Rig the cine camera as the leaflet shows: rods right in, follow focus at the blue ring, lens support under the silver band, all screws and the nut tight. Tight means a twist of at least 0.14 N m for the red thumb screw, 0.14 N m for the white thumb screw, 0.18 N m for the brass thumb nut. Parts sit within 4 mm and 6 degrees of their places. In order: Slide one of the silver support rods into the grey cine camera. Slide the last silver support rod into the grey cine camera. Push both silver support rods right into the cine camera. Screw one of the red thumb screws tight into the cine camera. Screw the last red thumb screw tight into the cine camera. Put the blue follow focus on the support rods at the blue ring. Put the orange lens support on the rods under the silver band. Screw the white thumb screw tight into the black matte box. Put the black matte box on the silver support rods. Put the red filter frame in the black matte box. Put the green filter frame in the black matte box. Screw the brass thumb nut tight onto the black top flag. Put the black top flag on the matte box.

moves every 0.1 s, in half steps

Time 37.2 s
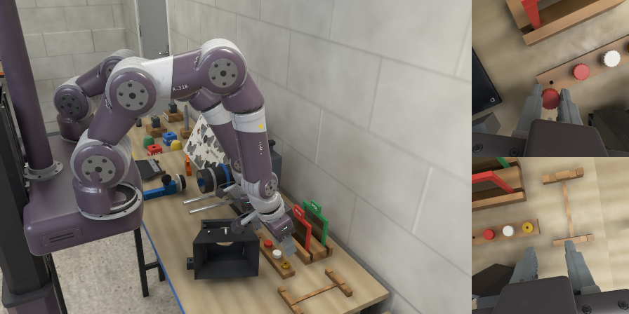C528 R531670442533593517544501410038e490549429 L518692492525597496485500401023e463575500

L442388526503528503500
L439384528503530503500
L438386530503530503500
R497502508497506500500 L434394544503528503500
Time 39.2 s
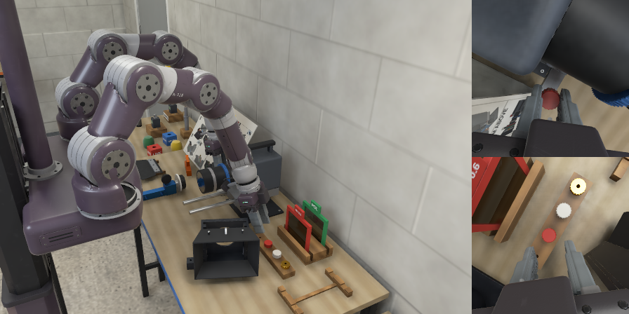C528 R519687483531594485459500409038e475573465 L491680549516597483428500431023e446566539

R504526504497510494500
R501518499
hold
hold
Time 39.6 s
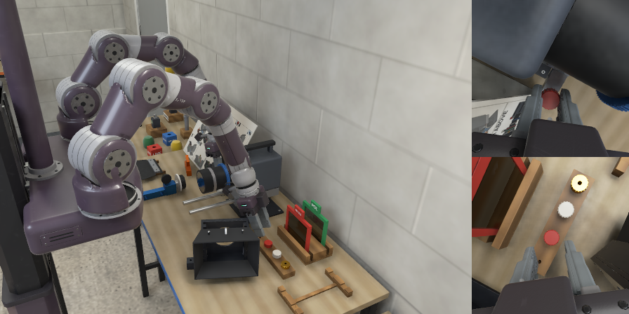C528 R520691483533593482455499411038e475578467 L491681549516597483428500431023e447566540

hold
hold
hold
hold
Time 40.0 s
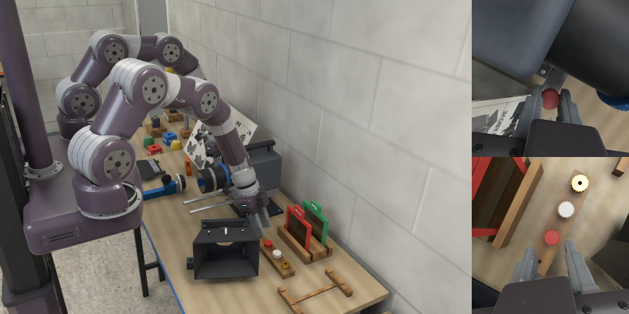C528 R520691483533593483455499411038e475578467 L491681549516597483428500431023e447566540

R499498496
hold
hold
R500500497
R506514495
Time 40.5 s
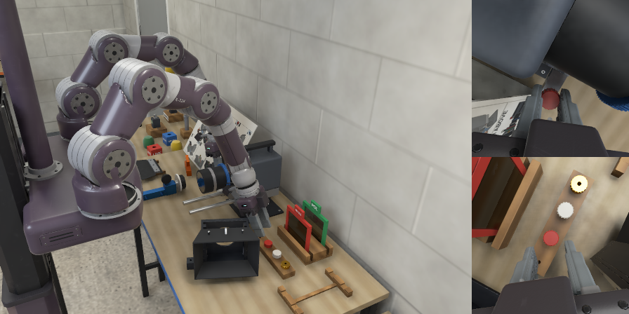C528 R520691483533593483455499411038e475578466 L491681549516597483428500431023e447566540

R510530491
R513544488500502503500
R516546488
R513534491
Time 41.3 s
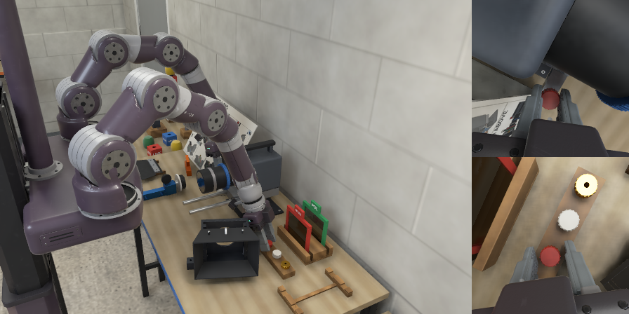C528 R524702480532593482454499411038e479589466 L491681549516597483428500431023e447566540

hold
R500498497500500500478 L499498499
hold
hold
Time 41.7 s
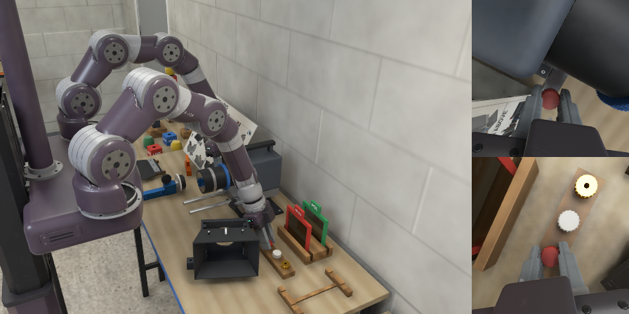C528 R524702480531593482454499411023e479589466 L491681549516597483428500431023e447566540

hold
R499498499501500499491
hold
hold
R499482499
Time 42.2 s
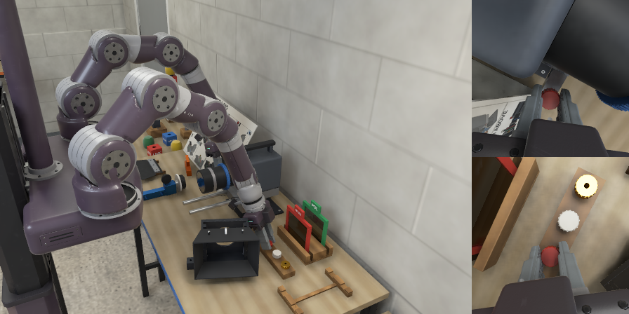C528 R524702480532593483454499411023e479589466 L491681549516597483428500431023e447566540

R497466500499496501500
R496462504496486504500
R491466508492474510500
R488470514492462515500
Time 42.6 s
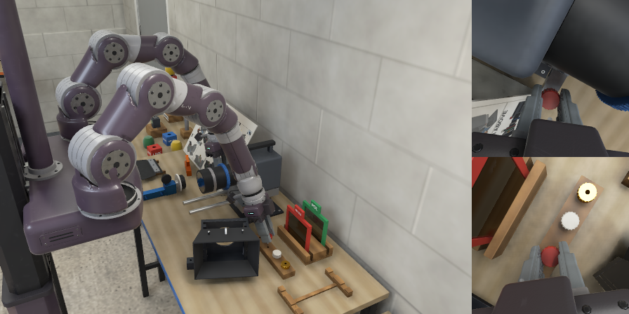C528 R523695482531594484464496407023e479581466 L491681549516597483428500431023e447566540

R486474518491454519500
R485474519489448521500
R484472520492446521500
R484472520496444520500
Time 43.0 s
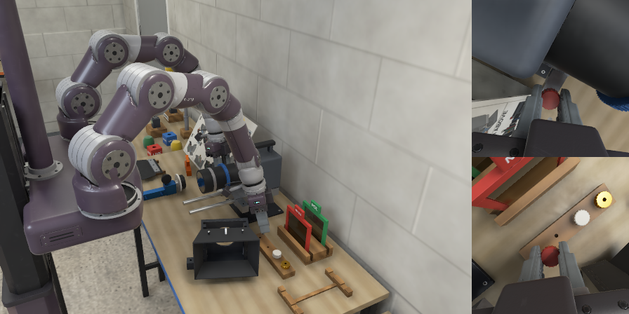C528 R521689486523597488501487401023e481574468 L491681549516597483428500431023e447566540

R484472520498444518500
R483472523501444518500
R483472523501442518500
R483476523504442516500
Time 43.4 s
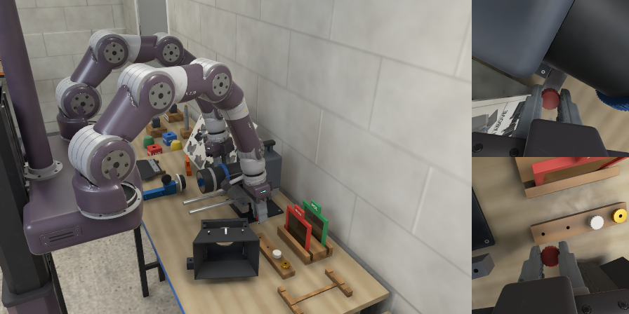C528 R518684491515599494538489408023e482567468 L491681549516597483428500431023e447566540

R483478526508442515500
R483482526509442513500
R483484529511442512500
R483486532512442508500
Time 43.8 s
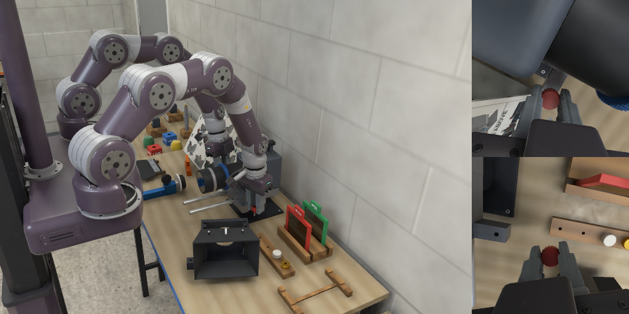C528 R514680497504600505578500437023e483564468 L491681549516597483428500431023e447566540

R483488532514442506500
R483492532515442505500
R483494532520442504500
R482494533520442501500
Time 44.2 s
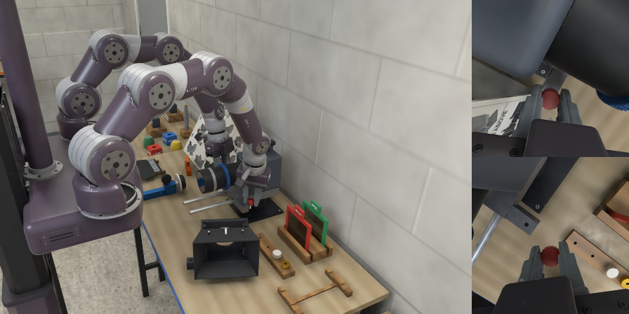C528 R511678504496599516597508476023e483564467 L491681549516597483428500431023e447566540

R483492532520444498500
R483490532523446495500
R483492529523448495500
R486498526519456494500
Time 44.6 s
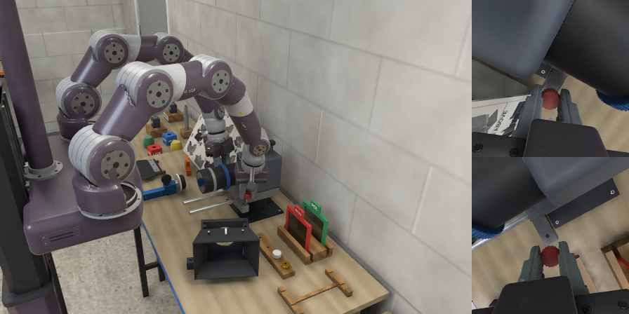C528 R508677511490596527599507513023e482566466 L491681549516597483428500431023e447566540

R489504521516466494500
R492516512510478496500
R496524504504488499500
R497518500
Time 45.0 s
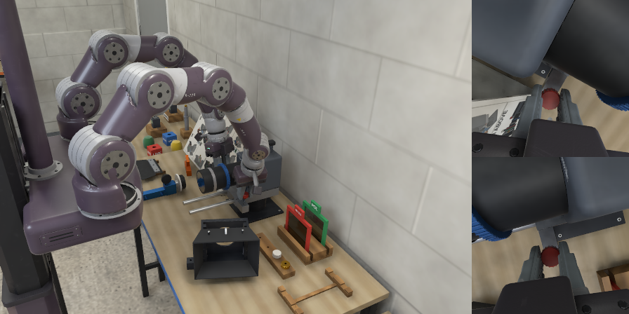C528 R506679515486593533594501535023e483570467 L491681549516597483428500431023e447566540

R499506499
hold
hold
hold
R497498500503500500500 L500498497499502499500
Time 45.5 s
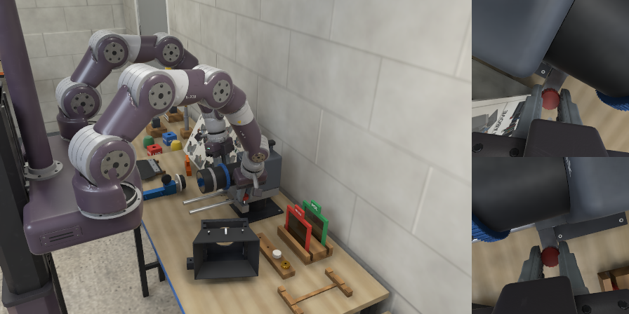C528 R506681515486593533593501536023e483571467 L491681549516597483428500431023e447566540

R496498501 L499498496
R497500500 L497500497
R497502497500498500500 L499502499
R497502497 L499504499
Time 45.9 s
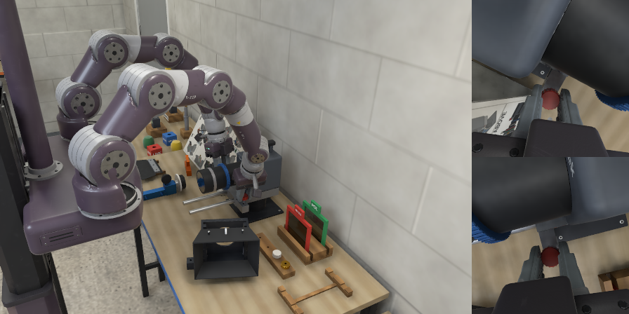C528 R506681515486593534593501536023e483572467 L491681549517597483427500431023e447567540

R499502499 L500504497
R499506499 L499506499
R499508499 L499508499
R497510497 L499510499
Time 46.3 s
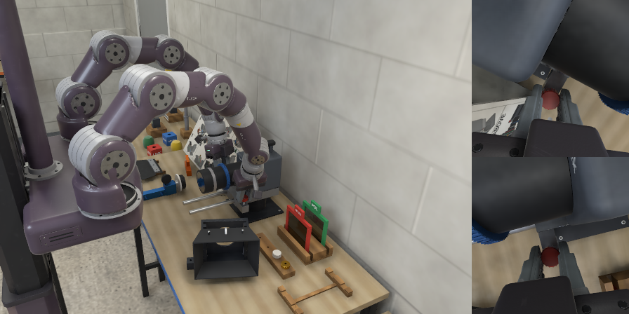C528 R506683515486593534593501536023e483573467 L491683549517597483427500431023e447568540

R497510497 L497510497501500499500
hold
R500500497
hold
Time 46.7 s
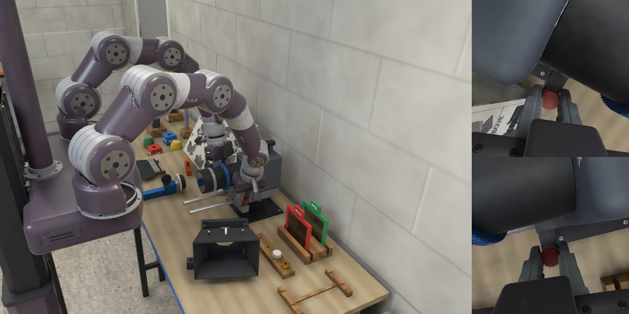C528 R505684515486593534593501536023e483574467 L491684549517597483427501431023e447569540

hold
R499498499
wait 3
R499498499500500500514 L500500497500500500515
R499498499500500500503 L500500497500500500503
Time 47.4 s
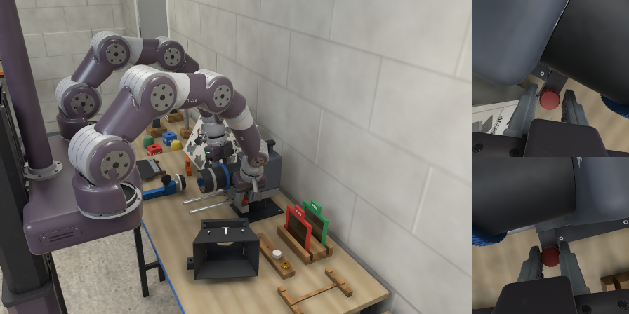C528 R505684515486593534593501536037e483574468 L491684549517597483427500431038e447569540

R500498497
R504498499503500500500 L496498496
R507498505 L495498491
R502498514 L505498482
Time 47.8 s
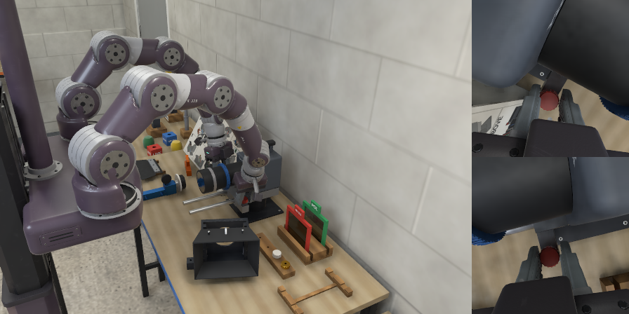C528 R506684516485593535593501537027e484575467 L491684548518597483428501431027e447569540

R495498521 L514498479
R490498512501502499500 L515498489
R487498498 L510498505
R494498481 L498498515
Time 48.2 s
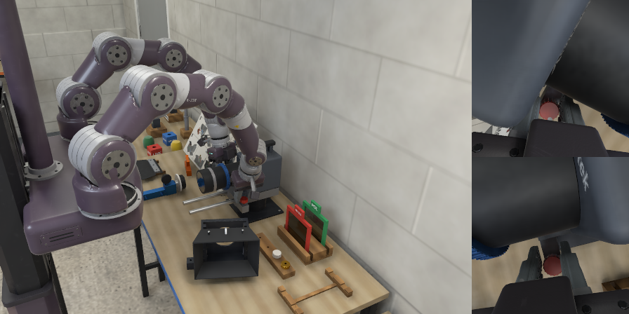C528 R504684518486592536593500536027e482575469 L493685547516597482427500431027e449570539

R500500470 L488498525
R504500466 L483498529
R506500471 L482498525
R509500483 L483498511
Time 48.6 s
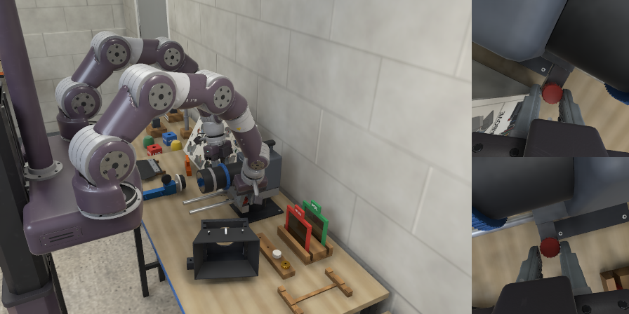C528 R506684512486592536593500536026e484574465 L489685551517597482427500431027e447570542

R510500499 L489498494
R504498516 L501498483
R497496527 L512498475
R494496532 L518498470
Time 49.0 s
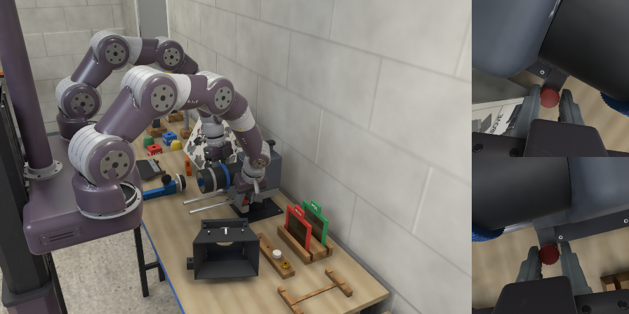C528 R506685516485593535593502536027e484575467 L491685549517597484428501431027e447569540

R493496528 L517498474
R488496514 L516498488
R486496497 L510498505
R494498481 L496498517
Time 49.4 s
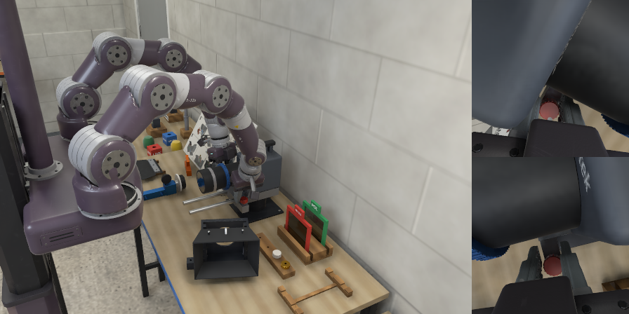C528 R504684518486592536593500536027e482575469 L493685547516597482427500431027e449570539

R501500469 L488498525
R503500465 L483498529
R506500471 L482498525
R509500483 L483498511
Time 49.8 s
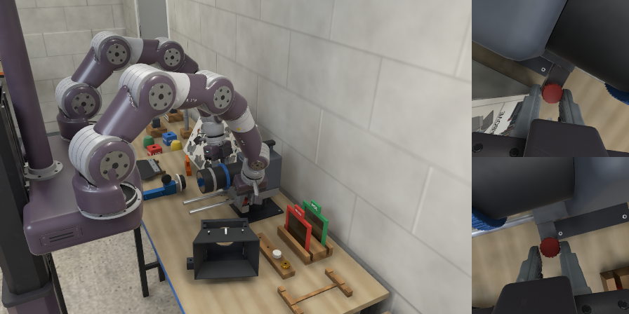C528 R506684512486592536593500536026e483574465 L489685551517597482427500431027e447570542

R511500501 L489498494
R504498516 L502498482
R497496527 L512498475
R494496532 L517498471
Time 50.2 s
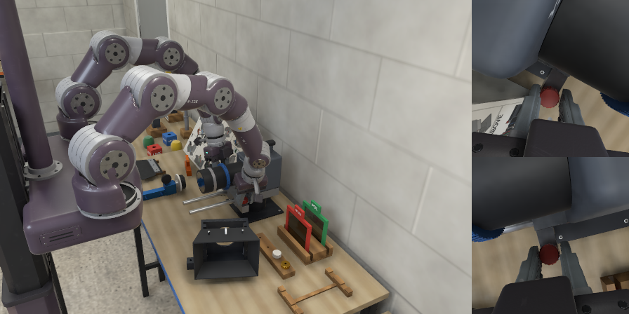C528 R506685516485593535593502536027e484575467 L491685549517597484428501431027e447570540

R493496528 L517498474
R488496514 L516498488
R487496495 L510498505
R494498481 L496498517
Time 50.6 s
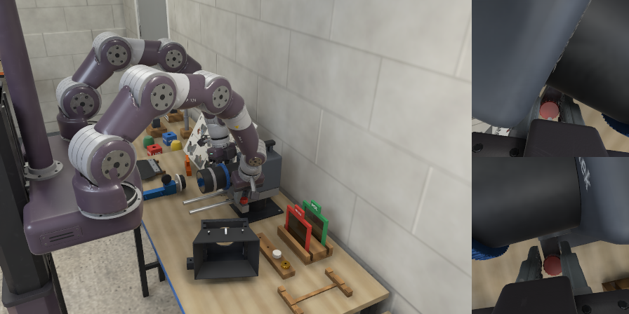C528 R504685517486592535593500536027e482575468 L493685547516597482427500431027e449570539

R501498472 L488498525
R504498466 L483498529
R506498471 L482498525
R509500483 L483498511
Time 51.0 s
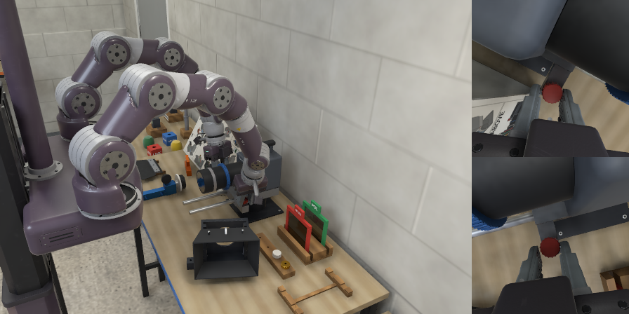C528 R506684512486592536593500536026e483574465 L489685551517597482427500431027e447570542

R511500501 L489498494
R504498516 L502498482
R497496527 L514498474
R494496532 L517498471
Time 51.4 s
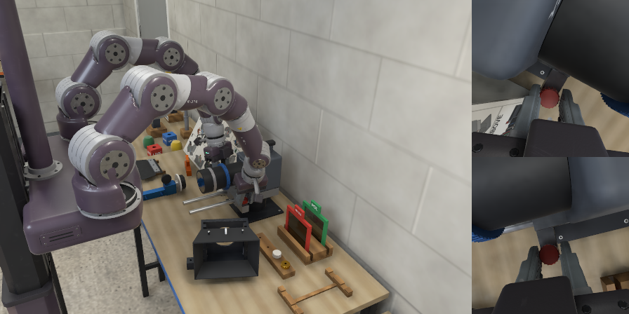C528 R506685516485593535593502536027e484575467 L491685548517597484428501431027e447570540

R493496528 L517498474
R488496514 L516498488
R487496495 L510498505
R494498481 L496498517
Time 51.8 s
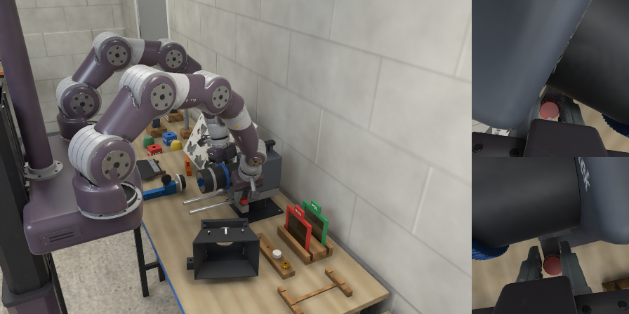C528 R504685517486592536593500536027e482575468 L493685547516597482427500431027e449571539

R500500470 L488498525
R504500466 L483498529
R506500471 L482498525
R509500483 L483498511
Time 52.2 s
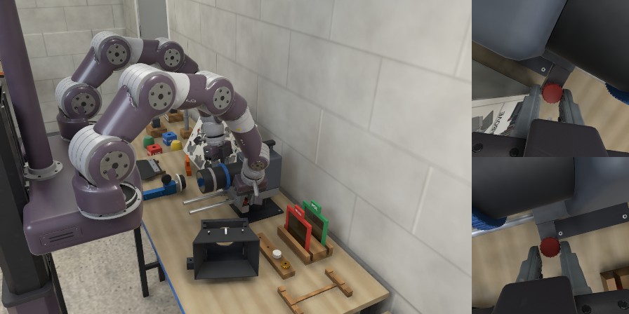C528 R506685512486592536593500536027e483574465 L489685551517597482427500431027e447570542

R511500501 L489498494
R504498516 L502498482
R497498527 L512498475
R494498532 L517498471
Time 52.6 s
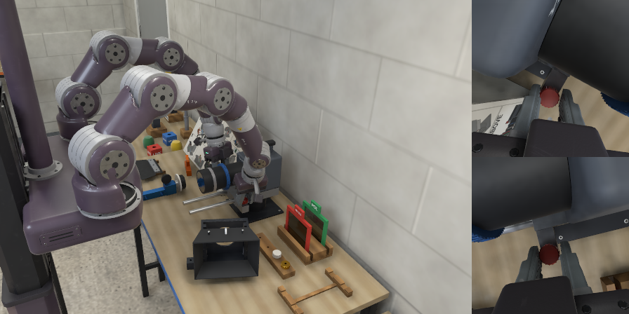C528 R506685516485593535593502536027e484576467 L491685549517597484428501431027e447570540

R492496527 L518498475
R488496514 L516498488
R489496497 L510498505
R494498481 L496498517
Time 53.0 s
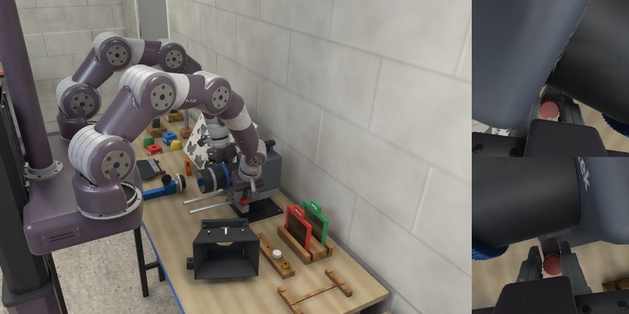C528 R504685518486592536593500536027e482575468 L493685547516597482427500431027e449571539

R500500470 L488498525
R504500466 L483498529
R504500469 L482498525
R509500483 L484498509
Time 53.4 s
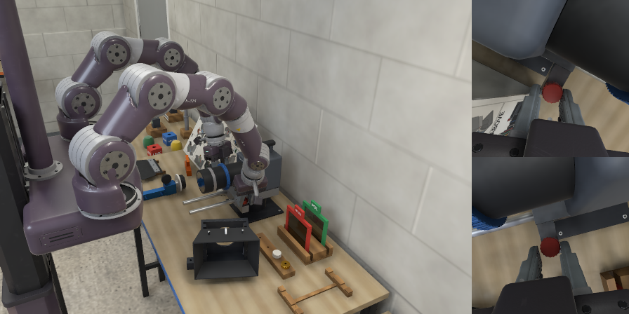C528 R506685513486592536593500536027e483574465 L489685551516597482427499431027e446571542

R511500501 L489498494
R504498516 L501498483
R497498527 L512498475
R494496532 L518498470
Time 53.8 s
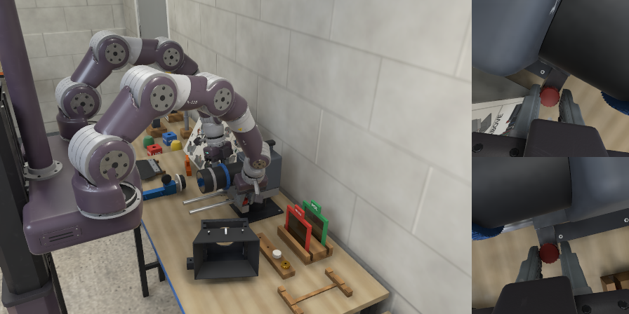C528 R506685515485593534593502537027e484576466 L491685549517597484428501431027e447570540

R492496529 L518500473
R486496518 L516500488
R487498501 L510500505
R494498481 L498498515
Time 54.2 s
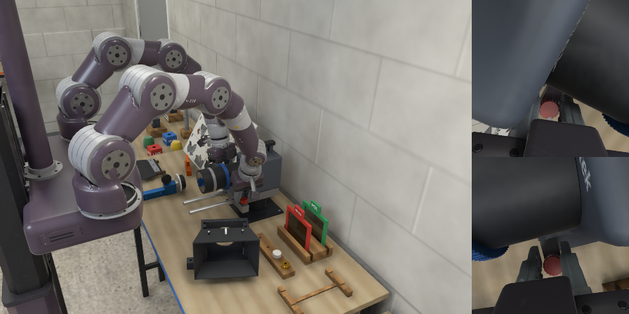C528 R504685518486592536593500536027e482576468 L493685547516597482427500431027e449571539

R501500469 L488498525
R504500463 L482496530
R506500468 L480496526
R509502483 L480496513
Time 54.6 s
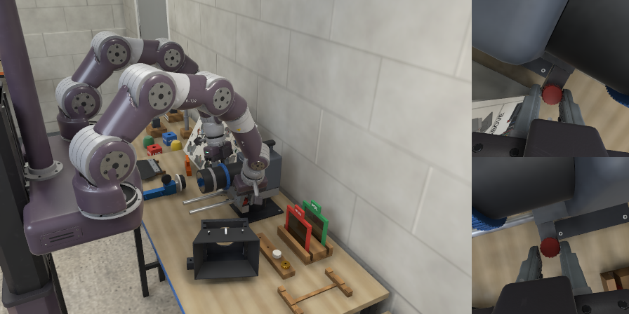C528 R506685512486592536593500536026e483575465 L489685551517597482428500431027e447571541

R510500499 L486496497
R504498516 L501498483
R497498527 L512500475
R494496532 L518500470
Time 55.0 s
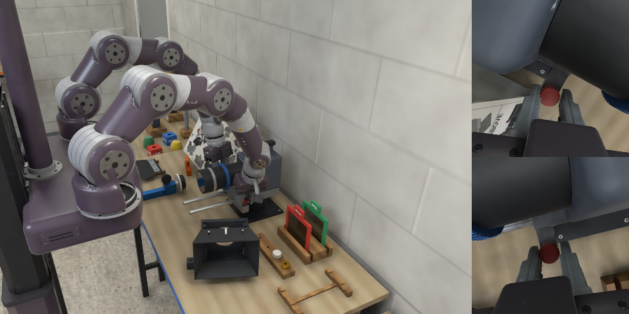C528 R506685515485593534593502537027e484576466 L490685549517597483428501431027e447570540

R492496529 L518500473
R488496516 L518500487
R486498502 L514500501
R487500495 L508498506
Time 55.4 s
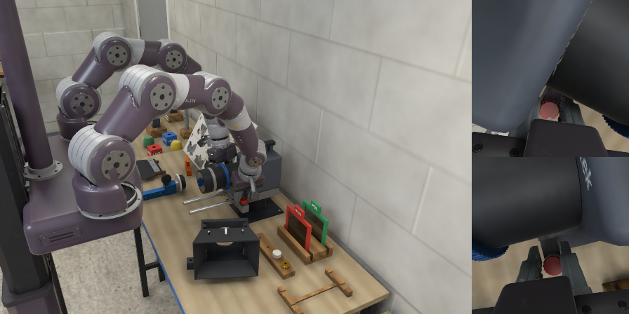C528 R504685518486593535593501536027e482576468 L493685547516597483427500431027e449571539

hold
hold
R496500484 L497496514
R501500472 L488496522
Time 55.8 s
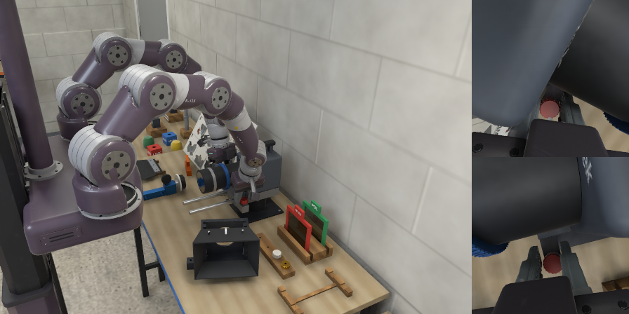C528 R505685517486592536593500536027e482575468 L493685548516597482428499431027e449571539

R503500465 L482496530
R504500466 L480496529
R509500478 L481496515
R513500494 L484496501
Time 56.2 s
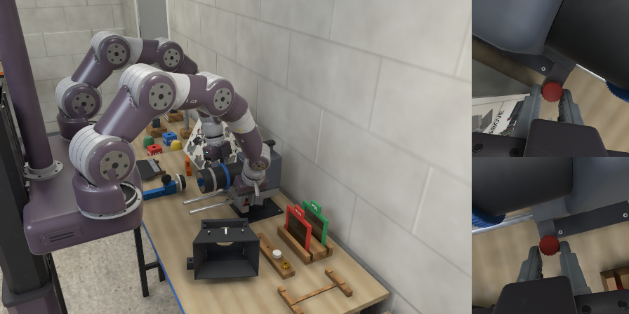C528 R507685512486592535593501536026e484575465 L489685551517597482428500431026e446571542

R506500513 L498496486
R496498522 L509498478
R495498518 L512500484
R494498508 L507502493
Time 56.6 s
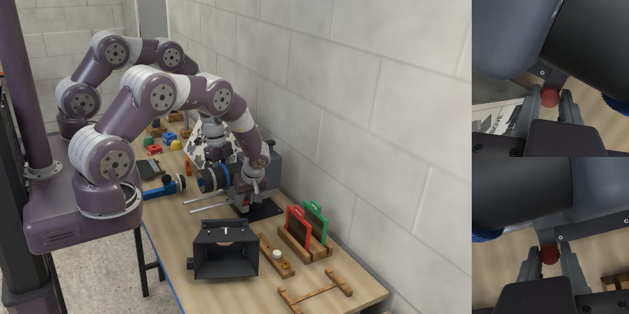C528 R506685515485593535593501536026e483576467 L490685549517597483428501431026e447570540

L504500499
hold
hold
R497498497
R497498497500500500486 L499498499500500500486
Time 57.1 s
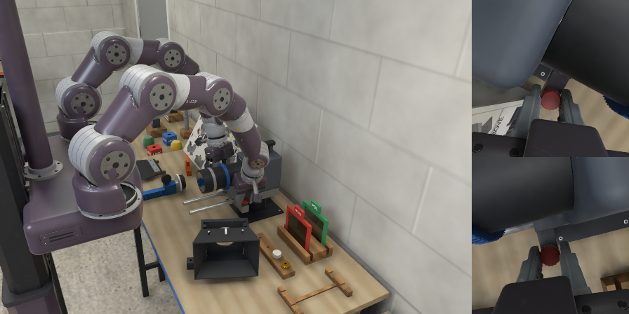C528 R506685515486592535593501536026e483576467 L491685549517597483427501431026e447570540

hold
hold
hold
R499498499500502500500 L500498500501502499500
R499498499500516500500 L500498500501516499500
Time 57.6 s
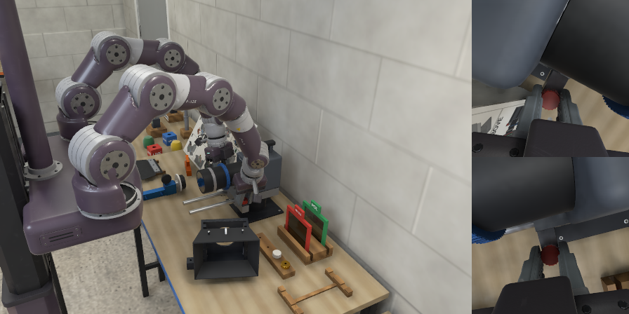C528 R506685515486593535593501536023e483576467 L491685549517597483427500431023e447571540

R499498499500532500500 L500498500500532500500
R499498499500540500500e493486504 L500498500501540499500e503508503
R499498499500542500500 L499498501501542499500
R499498499500542500500 L499498501500542500500
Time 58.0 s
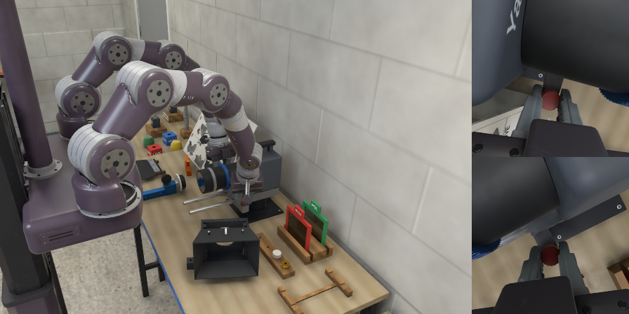C528 R506685515496593538599500511024e481573467 L491685549512597479413500451024e448572541

R500498497500542503500 L500498500501542499500
R499498499500540503500 L500498500501542499500
R499498499500540500500 L500498500501542499500
R499498499500542500500 L500498500501542499500
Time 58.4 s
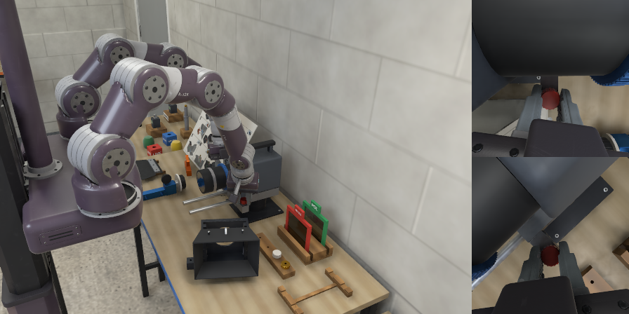C528 R506685515505593537599501486024e477572467 L491685549506597477403500475023e449574541

R499498496499540501500 L500498500501540499500
R497498497500526503500 L500498500500528500500
R497498497501510501500 L501498499
hold
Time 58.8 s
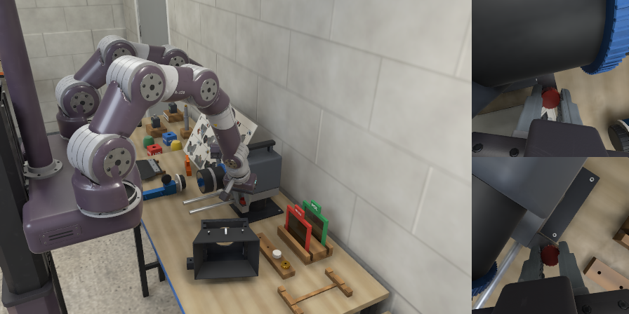C528 R506685515513593535594500465023e475571468 L491685549501597476400500497023e450576541

hold
hold
hold
L499498499500500500500
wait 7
R499498499500500500515 L499498499500500500514
R499498499500500500510 L499498499500500500510
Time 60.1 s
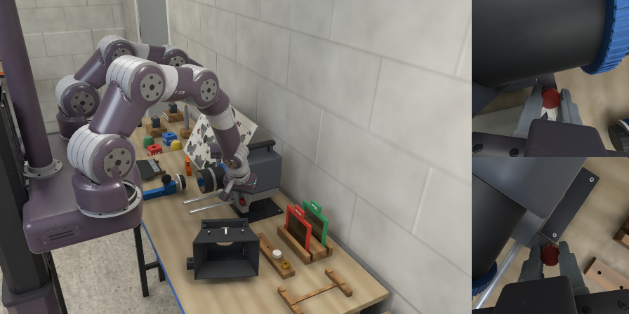C528 R506685515513593535594500465037e475571468 L491685549501597476400500497032e450576541

hold
hold
R497494497 L497494497
R499478496 L499478499
